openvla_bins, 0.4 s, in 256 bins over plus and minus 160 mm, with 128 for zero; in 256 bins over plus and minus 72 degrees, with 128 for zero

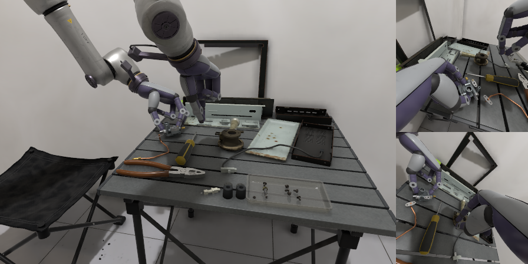R 11 -40 626, 15 91 38, 45 -41 79, 0, tips 16 42 137, 23 58 138, 5 33 81, -11 28 70. L -80 -15 770, 20 95 -23, -95 13 -28, 30, tips 17 -29 136, 24 -73 137, 6 -79 137, -11 -28 70. Camera 320, -1 -91 -40

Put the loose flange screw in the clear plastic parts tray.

172 151 84 128 137 132 0 128 128 128 128 128 128 128 128 128 128 128 128 128 128 128 128 128 128 37 128 128 128 128 129 128 128 128 127 128 128 128
